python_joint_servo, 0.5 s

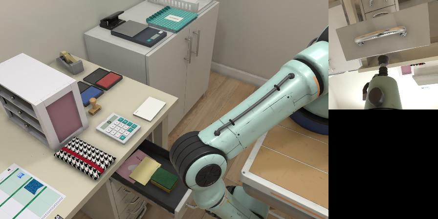R joints -58 110 12 104 53 -95 21, 490 98 604, 91 0 -42, -1 100 0, 40. Camera 321 601 1458, 40 -62 -68, -84 -54 0
arm.servo_j([-1.009, 1.915, 0.209, 1.818, 0.928, -1.657, 0.363])
arm.gripper.move(0.040)

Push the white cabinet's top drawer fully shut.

arm.servo_j([-0.994, 1.995, 0.199, 1.683, 0.919, -1.701, 0.321])
